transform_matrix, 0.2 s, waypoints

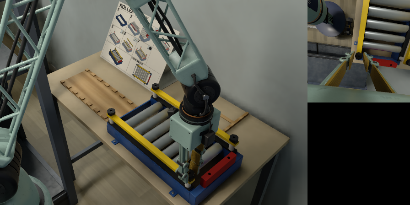R 492 -284 141, 0 0 -100, 100 0 0, 38. Camera -42 -694 990, 52 55 -65, 73 -68 0
matrix: -0.002 1.000 -0.002 0.492 1.000 0.002 0.000 -0.284 0.000 -0.002 -1.000 0.141; gripper: 0.038

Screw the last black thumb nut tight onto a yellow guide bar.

matrix: -0.353 0.936 -0.002 0.492 0.936 0.353 -0.001 -0.285 0.000 -0.002 -1.000 0.140
